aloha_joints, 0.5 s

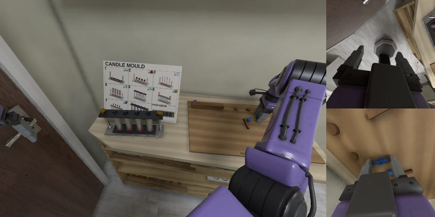R joints 149 52 -58 65 23 -67 86, 250 -775 880, 0 1 -100, -63 78 1, 54. L joints 158 14 23 90 5 -90 49, 511 185 1106, 0 0 -100, 0 -100 0, 94. Torso joints 705. Base. Head -34 43. Camera 119 -47 1426, 60 -41 -69, -56 -83 0
[2.754, 0.242, 0.401, 1.563, 0.089, -1.566, 0.862, 1.00, 2.599, 0.916, -1.008, 1.127, 0.409, -1.175, 1.495, 0.58, 0.705, 0.000, 0.000, 0.000, -0.595, 0.757]

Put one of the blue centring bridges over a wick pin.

[2.754, 0.242, 0.401, 1.562, 0.089, -1.566, 0.862, 1.00, 2.596, 0.919, -1.005, 1.125, 0.409, -1.172, 1.495, 0.29, 0.705, 0.000, 0.000, 0.000, -0.594, 0.757]
